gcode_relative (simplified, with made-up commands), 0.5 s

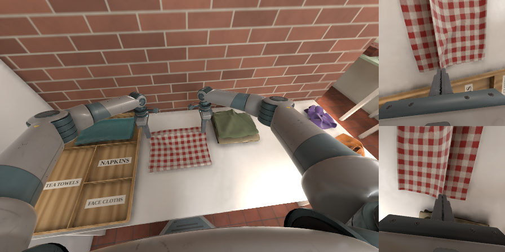R 661 -160 866, -19 1 -98, 98 0 -19, 2. L 657 192 866, -19 -1 -98, -98 -1 19, 2. Base. Head -7 51. Camera 135 -8 1578, 63 -7 -78, -11 -99 0

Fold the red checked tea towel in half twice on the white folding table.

T1 G91 G1 X2.2 Y-0.6 Z-3.0 A0.0 B0.0 C0.0 S4.6
T2 G91 G1 X2.4 Y-0.6 Z-2.2 A-0.1 B0.5 C0.0 S1.3
